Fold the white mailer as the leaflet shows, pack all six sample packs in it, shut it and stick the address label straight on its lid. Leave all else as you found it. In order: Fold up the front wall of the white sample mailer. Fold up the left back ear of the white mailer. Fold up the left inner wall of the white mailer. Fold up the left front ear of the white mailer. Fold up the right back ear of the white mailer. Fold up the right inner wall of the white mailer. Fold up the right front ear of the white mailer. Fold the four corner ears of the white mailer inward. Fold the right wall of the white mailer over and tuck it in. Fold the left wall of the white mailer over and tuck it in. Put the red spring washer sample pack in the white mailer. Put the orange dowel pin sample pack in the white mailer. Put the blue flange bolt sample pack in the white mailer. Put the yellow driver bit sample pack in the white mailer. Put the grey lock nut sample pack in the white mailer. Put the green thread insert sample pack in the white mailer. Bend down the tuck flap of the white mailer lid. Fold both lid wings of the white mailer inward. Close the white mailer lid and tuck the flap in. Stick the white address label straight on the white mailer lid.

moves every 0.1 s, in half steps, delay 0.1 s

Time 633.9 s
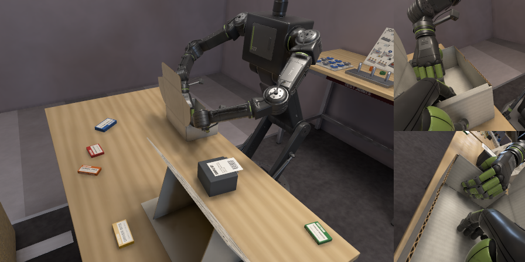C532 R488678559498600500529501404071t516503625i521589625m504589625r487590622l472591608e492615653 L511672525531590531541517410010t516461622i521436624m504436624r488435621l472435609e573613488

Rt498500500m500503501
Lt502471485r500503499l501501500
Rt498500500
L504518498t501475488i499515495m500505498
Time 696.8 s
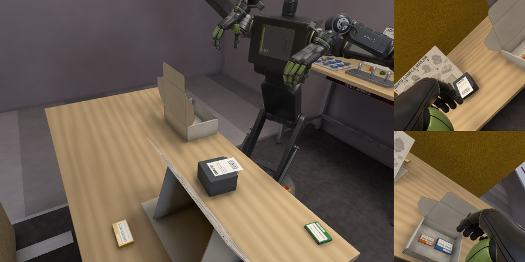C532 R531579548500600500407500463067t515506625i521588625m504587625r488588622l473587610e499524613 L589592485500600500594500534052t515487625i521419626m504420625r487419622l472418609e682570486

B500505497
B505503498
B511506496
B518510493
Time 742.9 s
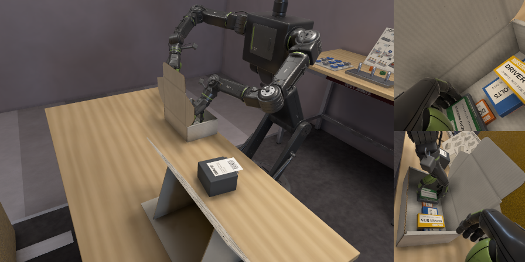C532 R470639592500600491492491401060t515510625i521584626m504584625r487585621l474584611e497570687 L495670537500600500586500550069t516495624i521411625m504411626r488411622l473416609e570614493

Lt499506500i500495500m500496500r500496500
Lt499502500i500498500
Li500501500
Ll500499500
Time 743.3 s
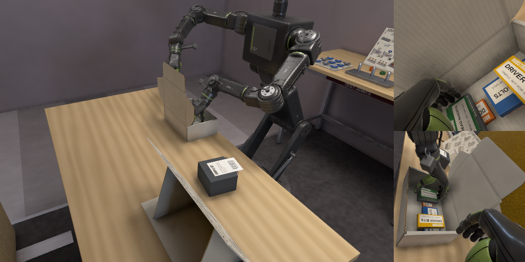C532 R470639592500600491492491401060t515510625i521584626m504584625r487585621l474584611e497570687 L495670537500600500586500550081t515501624i521406625m504405626r488405622l473406607e570614493

hold
Ll500499500
Ll500498499
R505498496500496500500t500505500i500495500m500495500r500495500l499501499 L502492499t500494500i500506500m500505500r500505500l500508502
R513502481497480499500t500510500i500490500l499495499 L503454501498502501500t500488500i500512500m500512500r500511500l500512502
R521508464496462500500t500504500m500495500r500495500 L503412501497502503500t500488500i500511500m500512500r500511500l500505501
R523510454494452501500t500504500m500495500r500495500l499497498 L503394501498500505500t500498500i500499500m500502500r500506499e484456485
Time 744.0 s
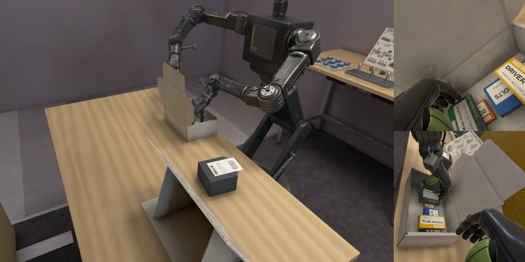C532 R471640589501599490502490401048t515516625i521577626m504580625r487581621l473580611e494572683 L495663538499600499587501550064t515493625i521414626m504413626r488413622l473416610e569610491

R525508453491452500500t500503500m500495500r500495500l499501499 L505394502497500503500t500495500i500503500m500501500r500506500l500502499e481454487
R526506455491454500500t500504499i500497499m500499499l500499499 L508392507497500503500t500497500i500504500m500504500r500504500e479454492
R523506463493460499500t500502500i500499500m500498500l500498500 L511394515497500503500i500504500e477456497
R514502478496476500500 L515394518497500503500m500501500e473454504
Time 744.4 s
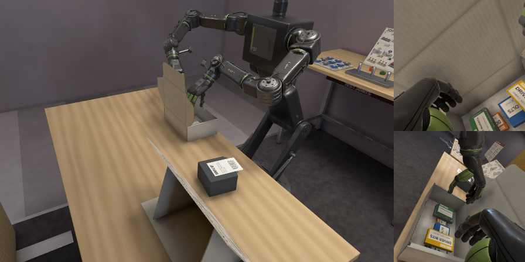C532 R477642579506599485536484408040t515519624i521573625m504576625r487576621l473578609e488576673 L496640539495600497587505550054t515488625i521419626m504418626r488420622l473418609e565600489

R507500492i500501500 L515396519497500503500t500490499i500505499m500502499e472454506
L516396521497500503500t500498500i500502500m500501500e469446510
R503498501500500500500 L514396522497500503500t500494500i500504500m500503500e472420502
L506396517498502505500t500504500i500499500m500501500e478394499
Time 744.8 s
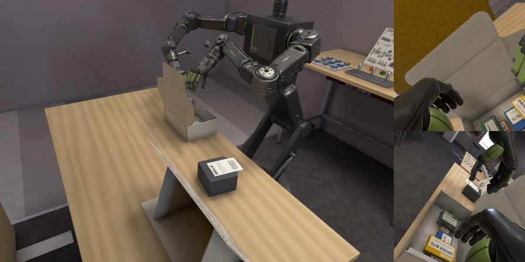C532 R478643577508598484543482411040t515519625i521574625m504574625r487575621l473577609e488577671 L499618543493600495586509550047t515483624i521422625m504420625r488420622l473418609e559587491

Re498504496 L492398512498502505500t500503500e484376503
R504498498 L466410502497500503500m500499500e490382511
L439426491498500505500e490420518
L418446480498500505500e486464522
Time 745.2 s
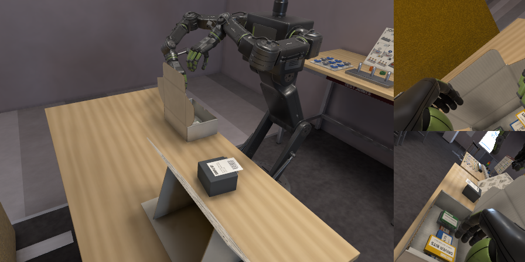C532 R478643577508598484543482411040t515519625i521574625m504574625r487575621l473577609e488578671 L494598544489599493586513549049t515485624i521421625m504421625r488420622l473418609e556564493

L412460476498500505500e481482526
L426474477e484488523
L446482483500500504500
L474490490
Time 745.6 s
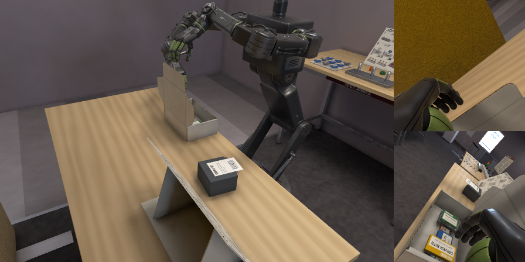C532 R477643577508598484543482411040t515519625i521574625m504574625r487575621l473577609e488578671 L476591540487599492586515549050t515485624i521421625m504421625r488420622l473418609e553561498

hold
hold
L504498498
hold
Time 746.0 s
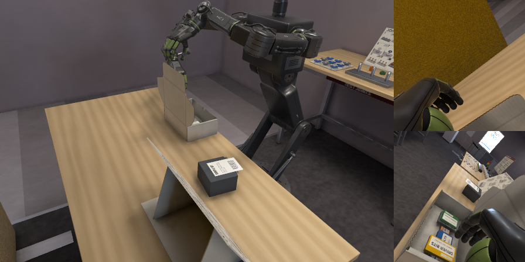C532 R478643577508598484543482411040t515519625i521574625m504574625r487575621l473577609e488577672 L474590540486599492586516549050t515485624i521421625m504421625r488420622l473418609e553561498

hold
R504498498
hold
hold
R504498498
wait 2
R504534498t500506500i500490500m500495500r500489500l500490500 L501532497t500488500i500512500m500512500r500512500l500513500
R505570496e495532480 L498564495
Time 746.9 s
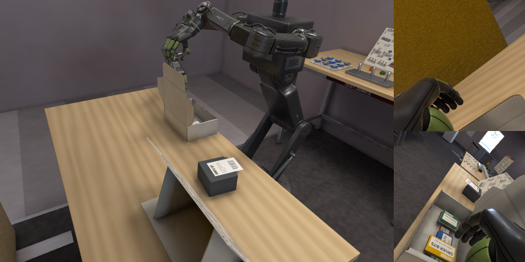C532 R478643577508598484543482411040t515519625i521574625m504574625r487575621l472576609e488579671 L474591540486599492586517549049t515485624i521421625m504421625r488420622l473419609e553563497

R506586495t500505500i500495500m500495500r500495500l500496500e494534477 L498576495t500489500i500511500m500511500r500511500l500511500
R505580496t500505500i500498500m500495500r500498500l500498500 L498568495t500496499i500501499m500501499
R506564499t500505500m500495500 L501556497t500498500i500502500m500502500
R504536498t500505499i500496500m500499500 L504530500t500496499i500502500m500502500
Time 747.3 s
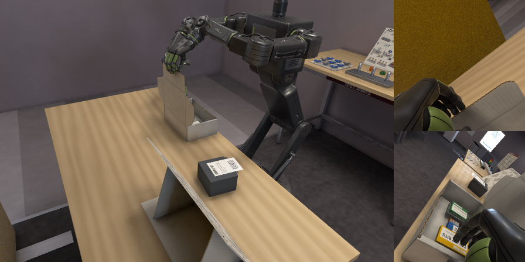C532 R478660576508598485543482411026t515526625i521566625m504568625r487567621l472569609e487585667 L472605539486599492586516549025t515473624i521433625m504433625r488433622l473432609e553570496

R504518498t500501500i500499500m500499500 L505516502t501489497i500507499m500505499
Rt500501500m500499500 Lt500498500i500501500m500501500
Lt500494499i500503499m500502499
Lt499506502i500497501m500499501
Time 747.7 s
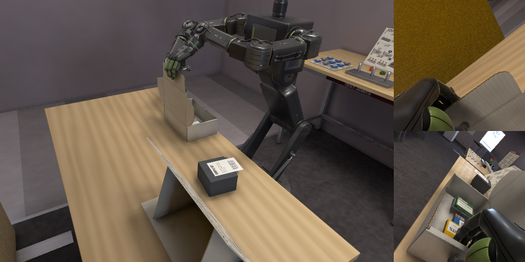C532 R479666576508598484543482411021t515529625i521564625m504565625r487565621l472567610e487588666 L472610539486599492586517549016t515467623i521437625m504436625r488434622l473432609e553573496

Li500498501
hold
L504498498
Rt500502499
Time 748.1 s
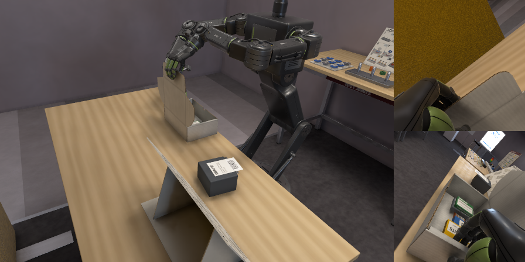C532 R479666576508598484543482411021t515529625i521564625m504565625r487565621l472567610e487588666 L472610539486599492586516549022t515472624i521435626m504435626r488434622l473432609e553573496

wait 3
Rt500501500i500495500m500495500r500495500l500494500 Lt500494500i500506500m500506500r500506500l500505500
Rt500499500
Ri500494500m500495500r500495500l500494500 Li500506500m500506500r500506500l500505500
Ri500494500m500495500r500495500l500494500 Lt500495500i500506500m500506500r500506500l500505500
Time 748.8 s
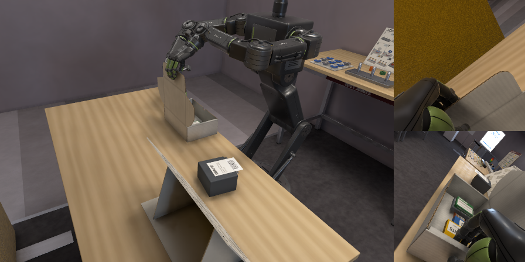C532 R479666576508598484543482411017t515528624i521560626m504560625r487561622l472562610e487588666 L472610539486599492586516549012t515467624i521440626m504440626r488439622l473437609e553573496

Ri500494500m500495500r500495500l500494500 Lt500496500i500506500m500506500r500506500l500505500
Ri500494500m500495500r500495500l500494500 Lt500495500i500506500m500506500r500506499l500505500
Ri500495500m500495500r500495500l500495500 Lt500495500i500506500m500505500r500506499l500505500
R504498500t501508498i500496498m500498499r500493500l500498499 Lm500502499l500505500
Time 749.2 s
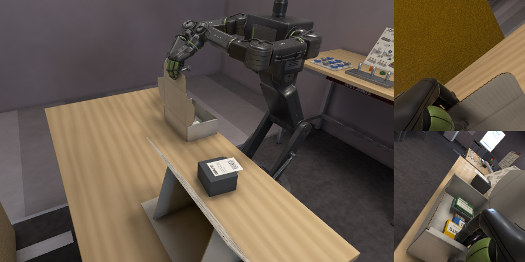C532 R479665576508598484543482411011t515527624i521553626m504554626r487555622l472556610e487588666 L472610539486599492586516549001t515462625i521446626m504446626r488446622l472443609e553573496

Rt502523493i499489495m500496497l501496499 Lt502485494i499508496m500504497r500502499l500507500
R503498501t504536485i499484491m500493495r501494498 Lt504470485i499515492m500508495r500503498
Rt505539482i499483491m501492496r502492496 L502500499497500503500t506460476i498520489m501511494r501505498l501503499
Rt505539481i499481490m501492496r502491496l502495498 L492500493491500515500t506462478m501510495r501504498l502504499
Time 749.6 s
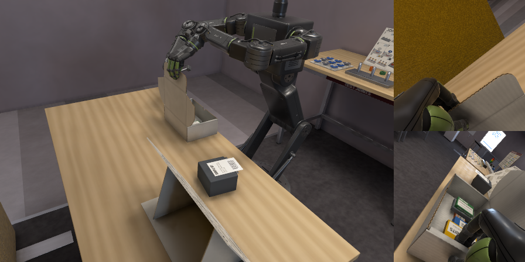C532 R479666576508598484543483412005t514531624i519549624m504551624r487552623l471555610e487588666 L472610539486599492586517548000t515461624i523449625m504448625r487448621l472448610e553573496

Rr502492496 L481500487486500526500t505462478e501504497
Rm500492496 L477504484484498532500e499506498
Rt505538482 L479506483482498532500l503506498
Rt505538482 L484508485480498533500l503507497
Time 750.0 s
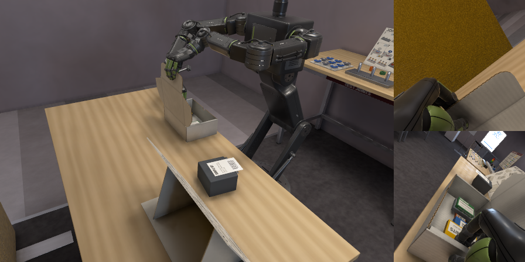C532 R479666576508598485544483412004t515531624i521549624m505551624r488552622l472555610e487588666 L467610536468593482582537545000t515461624i522449625m504449625r488447621l471445611e553574495

L488508488481496535500
L491510491482496537500
L496510491481496535500
L502510495481496535500e495524509
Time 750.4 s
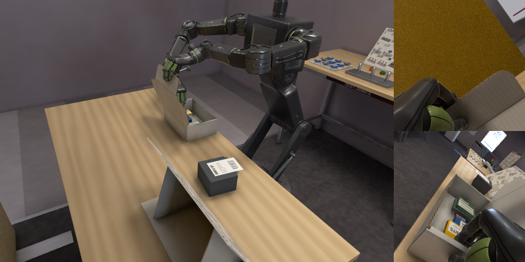C532 R479665576508598485544483412004t515531624i521549624m505551624r488552622l472555610e487588666 L464612534447579471570561537000t515461624i522449625m504449625r488447621l472445610e553579496

L508510499482496537500e491526515
L513512500480496538500e490530518
L517514503482494537500
L517524503482494537500
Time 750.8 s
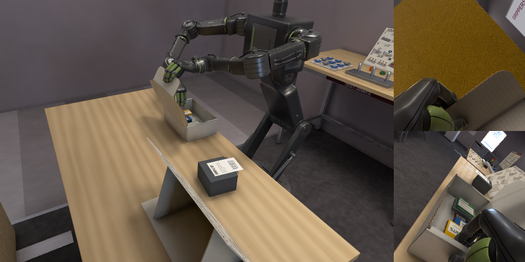C532 R479665576508598485544483412004t515531624i521549624m505551624r488552622l472555610e487588665 L465614535429559461553581527000t515461624i522449625m504449625r488447621l472445610e552584498

L517536503483496534500l504507497
L516548501486496528500e504572523
L511552499489498520500e511576519
L507538497t505464480i497521490l502503499e508550514
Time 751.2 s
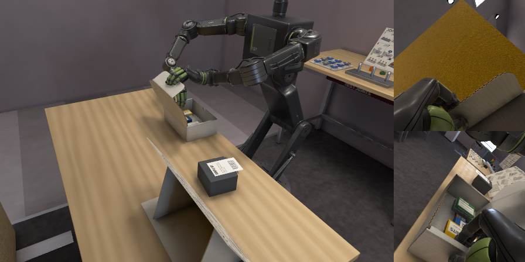C532 R479666576508598485544483412004t515531624i521549624m505551624r488552622l472555610e487588665 L468620537419537455533593518000t515460624i522448625m504448625r488448621l474449609e553597502

L505520496499498503500l500499500
hold
hold
Rt506538482i498482491l503496499 L502498499500500500500i498522489m501512494l499499500
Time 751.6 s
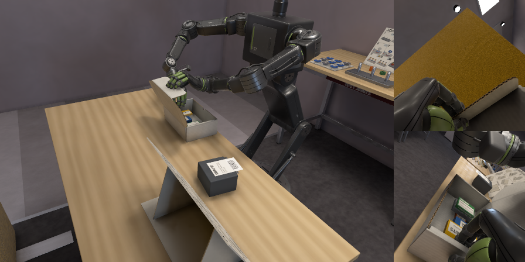C532 R479666576508598485544483412004t515531624i521549624m505551624r488552622l472555610e487588665 L468621537417532454529595515000t515459624i521447626m504447625r488447621l474449608e553599503

hold
hold
hold
L502498499500500500500
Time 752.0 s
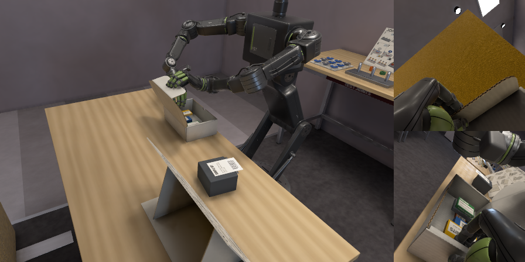C532 R479666576508598485544483412004t515531624i521549625m505551624r488552622l473555610e487588665 L467621537417531454528595515000t515460624i520448626m504447625r488448621l473448608e553598502

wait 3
Rt505537483i498483491m500493496l501497499 Lt505465481i499520490m501511495r500503499
Rt502519494i499492496m500496498r500496498l500498499 Lt502482493i500510496m501505498r500502499
Rt500499500i501500500m501500500r500501500l500501500 Lt500501500i499500500m500499500r501500500
Rt500498500i501502500m500502500r500502500l500502500 Lt500502500i499498500m500498500r500498500l500498500
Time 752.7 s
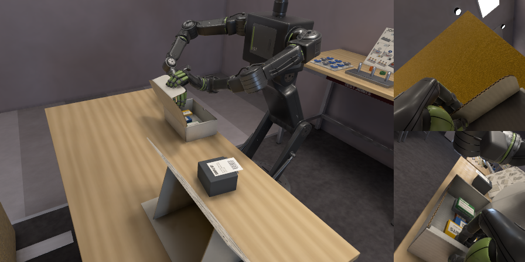C532 R479665576508598485544483412005t515530624i521549625m504551624r487552622l472555610e487588666 L468620537416531455527595514000t515460624i521448626m504447625r487447621l473448609e553598502

Rt500496500i500504500m500504500r500504500l501503500 Lt500504500i500496500m499496500r500496500l501497500
Rt500491499i501516500m500513500r500513500l501513500 Lt500511500i500487500m500488500r500492500l499485501
Rt500485500i499525500m500517500r501517500l500519500 Lt500519500i500479499m500480500r500480500l500479500
Rt500492500i499519500m500515500r501512499 Lt500515500i500479498m501483499l500481500
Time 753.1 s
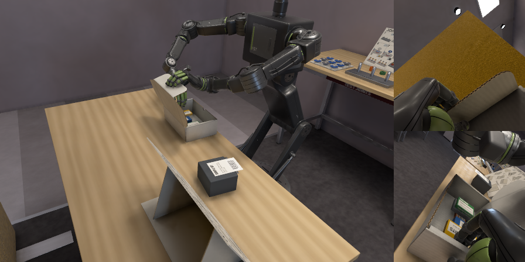C532 R479666576508598484543482411022t515523624i522560625m505560624r487561622l473564610e487588666 L467621537417531455528595514015t514468624i520438626m504438626r488440621l473438609e553598502

Rt500498501i499509500m500511501r500510499l500508499 Lt501512500i501491499r500487500l500488499
Rl500503499 Lt501505500i501499500m500498500r500496500l501488498
L504498498t500501500i500503501
Rt500501500 Lr500501500l500494499
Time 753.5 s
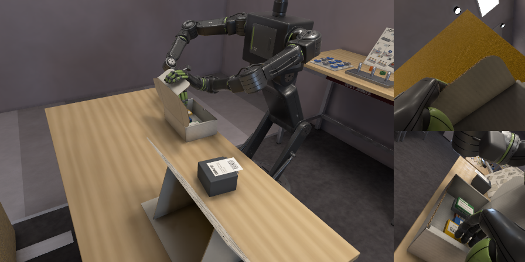C532 R479666576508598484543482411041t515518624i521574625m505574625r488574622l473576609e487588666 L467621537417532454528595514042t515482624i521424625m504425625r488424621l474418608e553598502

Lm500501500l501499500
hold
Ll499502501
R502468499 L515498504503498497500l499504501e507512497
R501424502 L537500514505498496500l498503501e519532494
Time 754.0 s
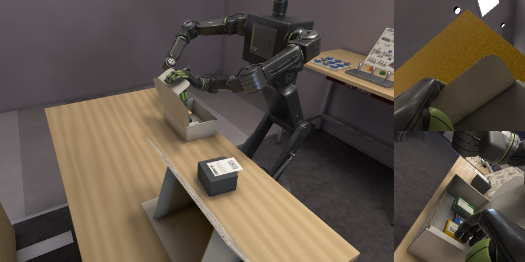C532 R479665576508598484543482411041t515519624i521574625m505574625r488575622l473577609e487587666 L468621537417532454528595515040t515481624i521426625m504426625r488425621l473416608e553599502

R493408510499508494500 L555492519505500498500l500503501e525532487
R487426519497520484500 L564480519508504499500l499504501e520514482
R477448526496530476500 L575468516519510494500l500504501e526496466
R468460532496534471500 L590458509532514488500l500503500e541488446
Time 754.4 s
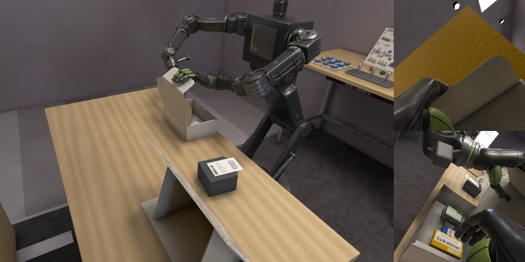C532 R477649579514597482532478408041t515519624i521574625m505574625r488575622l473577609e489580674 L479619541418538457532593520040t515481624i521426625m504426625r488425621l472421609e559602497

R467466535497538469500 L593460493541518484500e559484431
R467468535496540467500 L590466475543520483500e575480424
R467468533494538468500e523510536 L576478450545520482500e602472414
R466468531495538469500e521512532 L557492428545520482500e632462409
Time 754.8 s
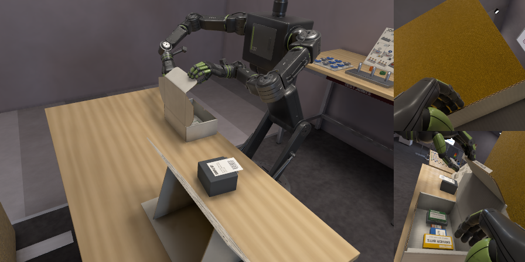C532 R469641586530591472499471404041t515519624i521574625m505574625r488575622l473577609e494581682 L498612539420557483548578540040t515481624i521426625m504426625r488425621l473423609e575598481

R466470527497538469500e520512528 L545502407545520482500e663448415
R465472520495538469500e516512521 L542508395543520483500e681440435
R464474512495538469500e514514516 L543510392543520483500e684434460
R461474507495540469500e509512509 L544512394545520482500e670438486
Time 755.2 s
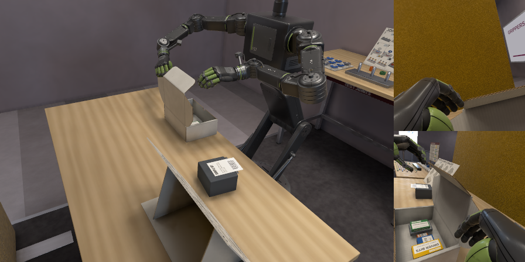C532 R462635591540582458465472411041t515519624i521574625m505574625r488575622l473577609e498583687 L508614520429569514564555553040t515481624i521426625m504426625r488425621l473423609e612586466

R460476499495538469500e503510503 L530514401545520482500
R456478491494538468500e498512495 L502520407545520484500
R461480487496534471500e498512495 L477520425540518486500
R467484486497528479500 L463516447531514490500
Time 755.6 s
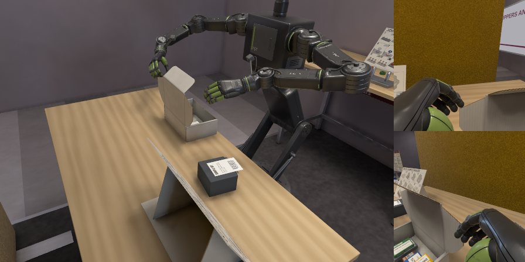C532 R454630590544571445438479424041t515519624i521574625m505574625r488575622l473577609e498585687 L512618503442569543577530556040t515481624i521426625m504426625r488425621l473423609e629579467

R475488489497522484500 L459516464524512491500
R481488491497520484500 L459516468523510492500
R475484489495524480500 L458514466523508492500e408424505
R470482487496528477500 L458516466521508493500
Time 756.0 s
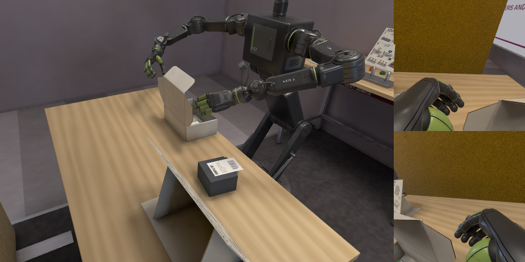C532 R447627586542562434421489439041t515519624i521574625m505574625r488575622l473577609e497585686 L502622492453561564585511552040t515481624i521426625m504426625r488425621l473423609e612564466

R478488490497522484500 L473514479513506494500
L492504493505502496500
hold
hold
